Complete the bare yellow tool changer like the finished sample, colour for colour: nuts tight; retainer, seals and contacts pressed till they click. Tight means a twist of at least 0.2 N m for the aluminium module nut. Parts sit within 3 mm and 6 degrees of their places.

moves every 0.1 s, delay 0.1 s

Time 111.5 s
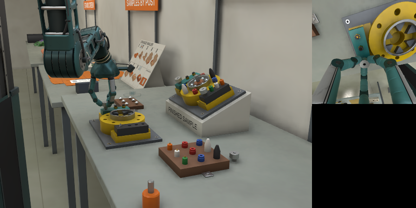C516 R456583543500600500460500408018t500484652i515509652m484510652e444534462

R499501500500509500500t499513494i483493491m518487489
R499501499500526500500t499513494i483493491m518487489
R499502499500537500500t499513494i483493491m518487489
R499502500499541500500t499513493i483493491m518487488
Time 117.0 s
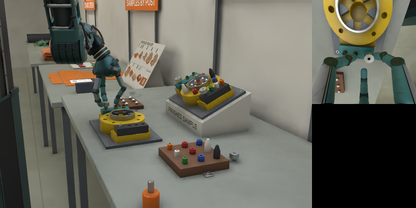C516 R457583548500600500400500506046t500471652i531518654m475515652e442528483

R498499507i492495498
Ri492495498
hold
R501500499
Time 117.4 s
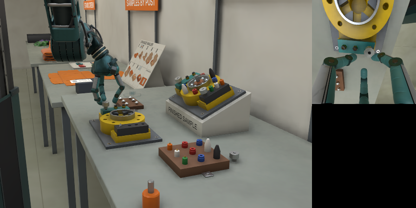C516 R455583551500600500400500507042t500470652i525515652m475515652e441527486

R498500498
R487500493
R479500488
R487500488i502501500
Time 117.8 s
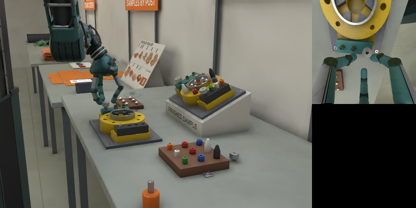C516 R453583549500600500400500507040t500470652i522513652m475515652e440528484

R499500490i503502501
R503501488
R502501485t500503500
R499501483t500505499
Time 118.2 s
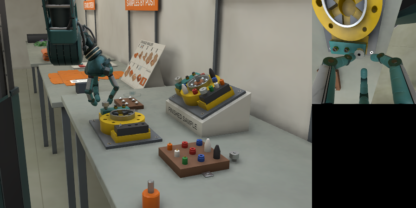C516 R451582546500600501400500506043t500467653i524514652m475515652e440529481

R496501484
R493501488t500509498
R494500491t500510497
R507500489t500510497
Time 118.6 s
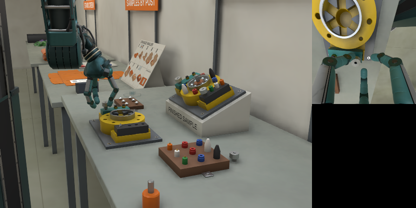C516 R450583540500600501400500507044t500466654i525514652m475515652e440531476

R518501487
R517501494t500501500
R510500503t500496501
R508499509
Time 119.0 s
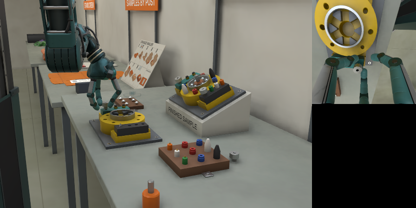C516 R455583536500600500400500506039t500476651i525514652m474515652e442532471

R510499510t500496501m502499500
R513500507m504498500
R514500503m506497499
R513500499500501500500m507496499
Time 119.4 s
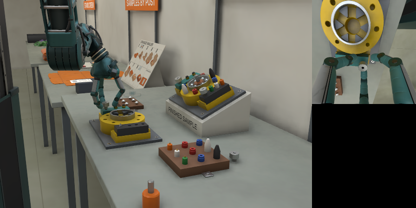C516 R457583539500600500400500506045t500471652i525514652m470517654e442531474

R510500500m508495498
R506500512m509495498
R502499523m507496498
R497499518m501499499
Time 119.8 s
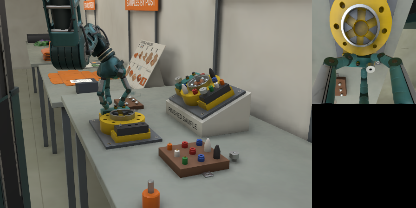C516 R462583541499600500400499507040t500471652i525514652m476514653e443530477

R492500507m498501500
R489500504m496502500
R488500505i496498499m497502501
R489500508i494497498
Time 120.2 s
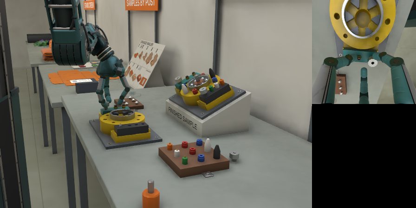C516 R460583545500600500400500507043t500471652i529517654m476514652e443529481

R491500510i493496498
R494499512
R494499510i492495497
R485500500i491495497
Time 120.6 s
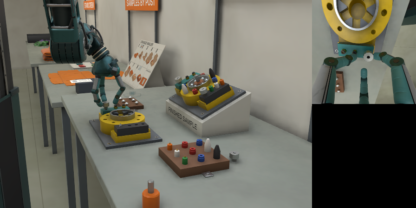C516 R456583549500600500400500507045t500471652i530517654m474515653e441528484

R478500490i492496498
R487500488i500500501
R499499489i503502501
R504500487
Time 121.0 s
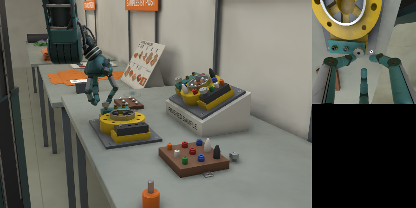C516 R450583547500600501400500507040t500469653i521512651m474515653e439528482

R503501485i503502501
R499501484t500505499
R495500485t500507499
R492500488t500508498
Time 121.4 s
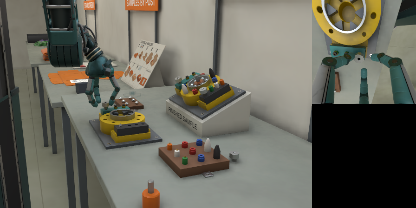C516 R451583543500600501400500507045t500465654i525514652m474515653e440530478

R494500490t500509498
R507500488t500510497
R519500487
R517500494t500501500
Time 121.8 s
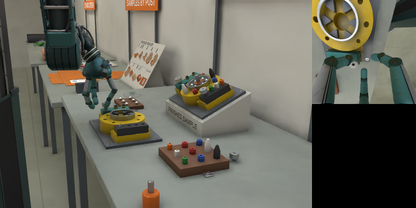C516 R451583538500600500400500507040t500473652i525515653m474515653e441531473

R509500503t500496501
R508500508
R511500510m502499499
R513501507m504498499
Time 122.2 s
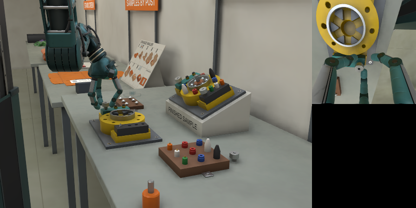C516 R455582537499600500400499506043t500472652i525515653m471517653e442532473

R513501503m506497498
R513500499m507496498
R511500499m508495498
R507500512m509495497
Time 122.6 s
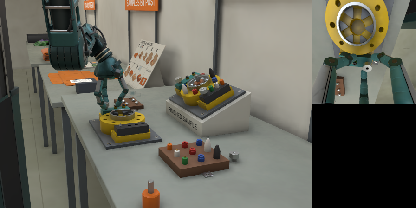C516 R460583540499600501400499507045t500471652i525515653m470517654e443531475

R503499523m509495497
R497499518m502499499
R492500507m498501501
R488500503m496502501
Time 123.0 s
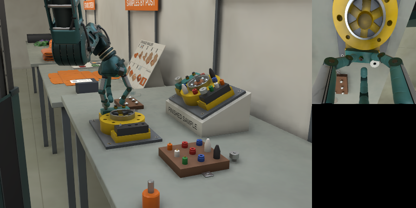C516 R462583545500600500400500507039t500471652i527515653m479512651e443529481

R487500505i497498499m497502501
R488500508i495497498m498501501
R490499511
R494500512i493496498
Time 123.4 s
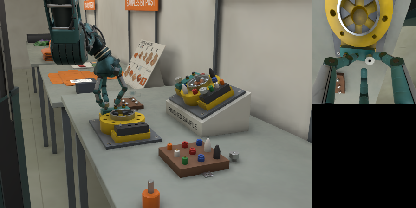C516 R458583546500600500400500507044t500471652i530517654m475514652e442529482

R497500510i492496498
R500500505i492495498
Ri493496498
hold
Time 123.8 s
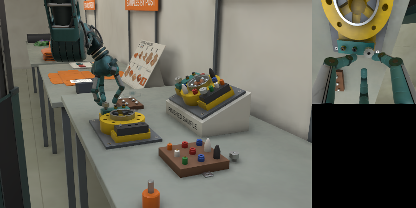C516 R455583550500600500400500507042t500471652i526515653m475515653e441527485

hold
R488500494
R478500489
R486500488i500500499
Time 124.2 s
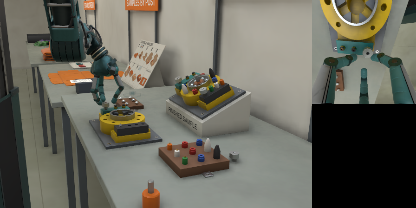C516 R453583549500600500400500507039t500471652i523513652m475515653e441528484

R499500489i503502501
R503501487t500501500i504502502
R502501485
R499501483t500504499i502501501
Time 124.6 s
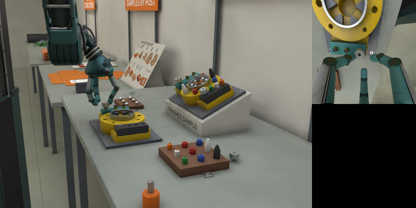C516 R451582546500600501400500506043t500467653i523514652m475515653e440529480

R495501485t500507498
R492500488t500508498
R494500491t500509498
R506500489t500509498
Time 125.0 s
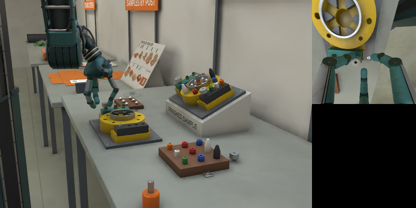C516 R450583540500600501400500507045t500466654i525514653m475515653e440531476

R518501487t500508498
R518501493t500501500
R510500502t500497501
R508499508t500496501
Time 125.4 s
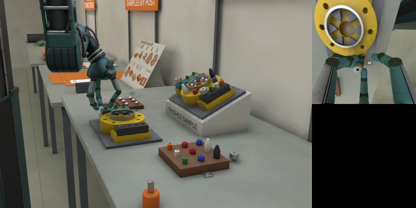C516 R454583536499600500400499507039t500475652i525515653m474515653e442532471

R511499510
R513500508m504498499
R513500503t500499500m506497498
R513500499m507496498
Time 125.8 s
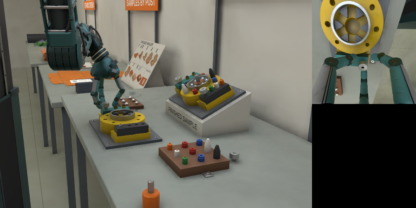C516 R457583539499600500400499506045t500471653i525515653m470517654e442531474

R511500499m508495498
R507500511m509495497
R503499523m509495497
R497499519m503498499
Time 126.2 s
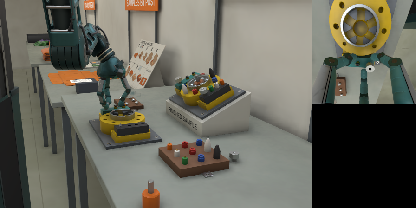C516 R462583541500600500400499507041t500471653i525515653m475514652e443531477

R492500507m498501501
R489500503m496502501
R488500505i497498499
R489500508i495497498
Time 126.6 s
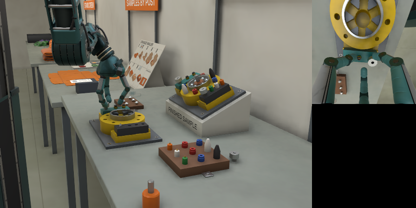C516 R460583545500600500400500507043t500471653i529517654m477513652e443529481

R490500511
R494499512i493496498
R495499510i492495498
R486500500i491495497
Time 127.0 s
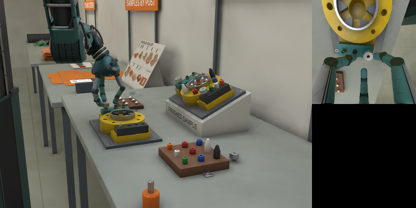C516 R456583549500600500400500507045t500471653i530517653m475515652e441528484

R478500491
R485500487i499500500
R498500489i503502501
R503501487
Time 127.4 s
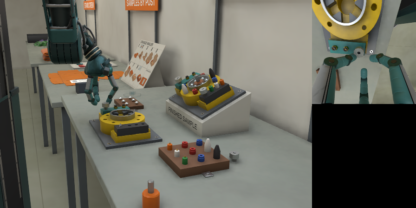C516 R450582547500600501400500507040t500469653i522512651m475515652e439528482

R503501484t500503499
R500501482t500505499
R496500484t500507498
R492500488t500508498
